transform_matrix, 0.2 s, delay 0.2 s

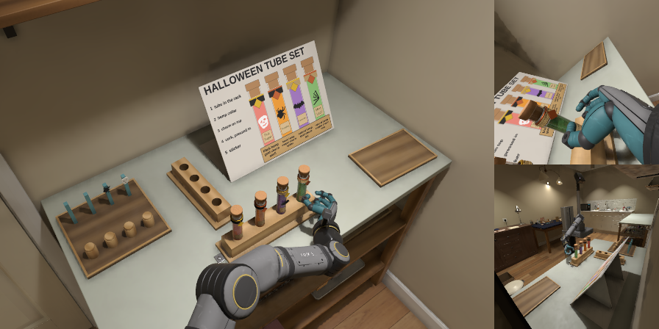R 389 -587 102, 100 0 -5, -2 -94 -34, 14, tips 14 21 90, 14 58 92, 5 36 62. Base. Camera -68 -58 960, 55 -39 -74, -58 -82 0
matrix: 0.044 -0.020 0.999 0.389 -0.337 -0.941 -0.004 -0.587 0.940 -0.337 -0.048 0.102; gripper: 0.014; thumb: 0.014 0.021 0.090; index: 0.014 0.058 0.092; middle: 0.005 0.036 0.062
base: 0.000 0.000 0.000

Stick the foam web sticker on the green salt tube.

matrix: 0.025 -0.199 0.980 0.360 -0.229 -0.955 -0.188 -0.612 0.973 -0.219 -0.069 0.103
